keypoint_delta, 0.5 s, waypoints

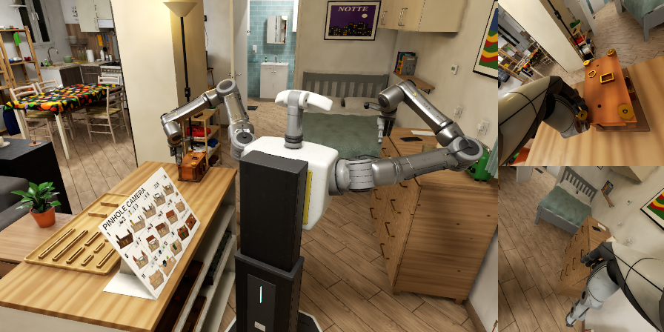R 609 481 1350, 0 100 0, 49 0 87, 104, tips 9 -10 133, 25 112 135, 7 113 135, -11 113 131. L -377 691 1531, 0 100 -1, 27 -1 -96, 17, tips 16 -34 134, 26 -66 136, 7 -67 135, -11 -47 60. Base. Camera 808, 0 42 91, 100 0 0

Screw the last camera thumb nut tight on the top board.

R500500500501501501501501501 L498499499493501516510500488t501486497i499507498m500506498r500500500 B500500500
